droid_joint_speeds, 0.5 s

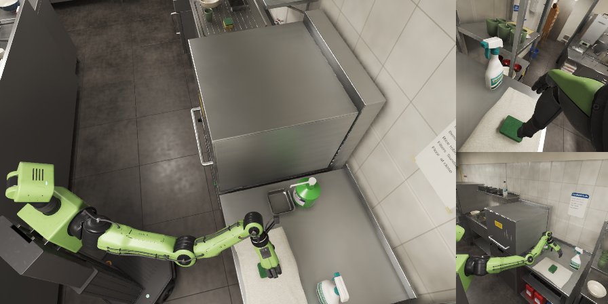R joints 54 65 52 -105 83, 364 -772 250, 18 -14 -97, -68 -73 -2, 88, tips 15 -5 124, 21 99 125, 4 99 125, -12 99 122. Torso joints 716. Camera 99 -766 1403, 44 30 -85, 53 -84 -3

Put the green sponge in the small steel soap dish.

[0.00, 0.00, 0.00, 0.00, 0.00, 0.08, 0.000, 0.000, 0.000, 0.000, 0.000, 0.000, 0.000, 0.000, 0.000, 0.000, 0.000, 0.000, -0.100]
